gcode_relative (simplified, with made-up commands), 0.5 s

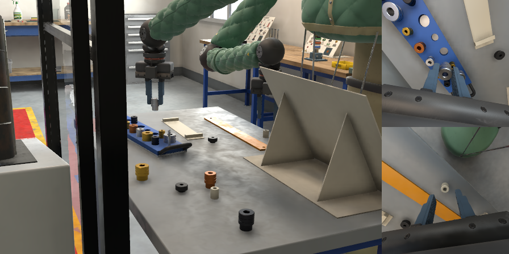R 389 29 76, -1 0 -100, -80 61 0, 40. L 744 -70 133, -1 0 -100, -79 61 1, 25. Base. Camera 1263 1331 462, -40 -88 -27, -91 41 1

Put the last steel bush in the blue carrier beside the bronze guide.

T1 G91 G1 X-0.1 Y-1.2 Z0.1 A0.1 B0.0 C0.0 S39.7
T2 G91 G1 X6.4 Y-51.0 Z-60.5 A0.0 B0.0 C0.0 S13.4
